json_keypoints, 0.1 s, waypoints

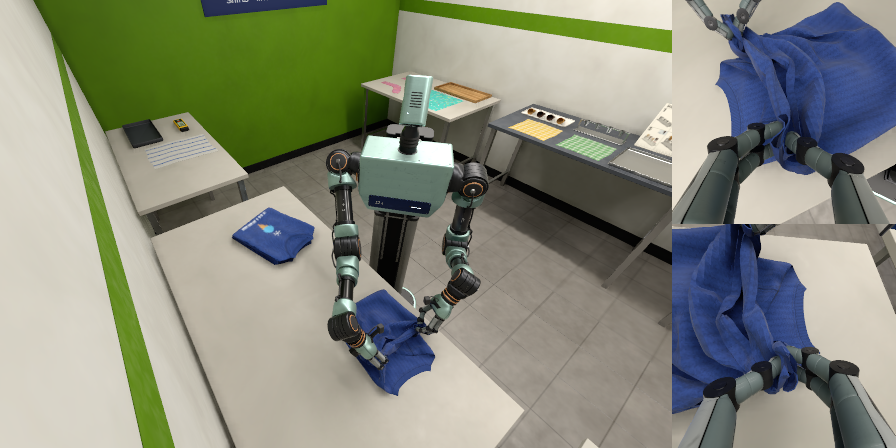R 590 17 892, -12 52 -85, 74 61 27, 0, tips 0 -7 142, 12 7 144, -12 12 145. L 443 142 892, 33 -45 -83, -92 -37 -16, 1, tips 0 9 143, 12 -9 145, -12 -10 145. Base. Camera 1070 -12 1895, -73 -18 -67, -24 97 0
{"right": {"points": [603.6, -44.6, 993.5, 582.2, 11.2, 889.0, 597.0, 23.5, 894.4], "thumb": [0.0, -7.4, 141.9], "index": [11.5, 6.8, 144.1], "middle": [-11.5, 11.5, 145.1]}, "left": {"points": [403.1, 196.6, 991.0, 433.1, 138.5, 889.8, 452.2, 146.1, 893.2], "thumb": [0.0, 8.6, 143.3], "index": [11.5, -9.1, 145.2], "middle": [-11.5, -9.6, 145.1]}, "base": [0.0, 0.0, 0.000]}

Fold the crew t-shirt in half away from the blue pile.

{"right": {"points": [612.9, -41.2, 979.3, 590.6, 14.4, 874.8, 605.4, 26.7, 880.2], "thumb": [0.0, 13.2, 129.7], "index": [11.5, -8.8, 135.7], "middle": [-11.5, -7.5, 136.0]}, "left": {"points": [405.2, 206.2, 977.0, 435.5, 148.3, 875.9, 453.9, 155.6, 879.2], "thumb": [0.0, 0.3, 139.6], "index": [11.5, -1.8, 142.4], "middle": [-11.5, -2.5, 142.2]}, "base": [-0.6, -0.5, 0.000]}
